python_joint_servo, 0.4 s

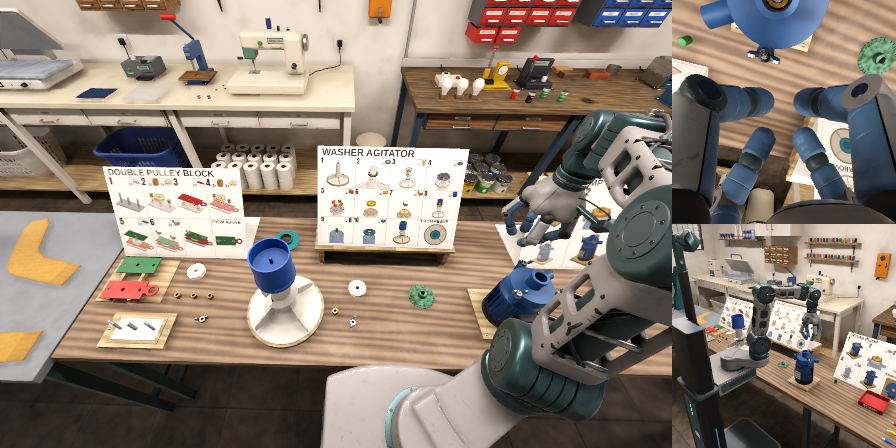R joints 59 -37 1 104 -1 76 -83, 447 -263 266, -1 1 -100, 48 88 0, 29, tips 0 -24 156, 24 0 156, 0 24 156, -24 0 156. Torso joints 592. Base. Head 3 49. Camera 19 167 762, 66 3 -75, 5 -100 0
arm.servo_j([1.038, -0.651, 0.018, 1.810, -0.019, 1.320, -1.442])
arm.gripper.move(0.029)
arm.move_thumb(0.000, -0.024, 0.156)
arm.move_index(0.024, 0.000, 0.156)
arm.move_middle(0.000, 0.024, 0.156)
arm.move_ring(-0.024, 0.000, 0.156)
torso.move(0.592)
base.move(0.000, 0.000, 0.000)
head.move(0.052, 0.848)

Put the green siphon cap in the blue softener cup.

arm.servo_j([1.077, -0.459, 0.315, 1.518, -0.005, 1.311, -1.527])
arm.gripper.move(0.033)
arm.move_thumb(0.000, -0.026, 0.157)
arm.move_index(0.026, 0.000, 0.157)
arm.move_middle(0.000, 0.026, 0.157)
arm.move_ring(-0.026, 0.000, 0.157)
head.move(0.055, 0.848)
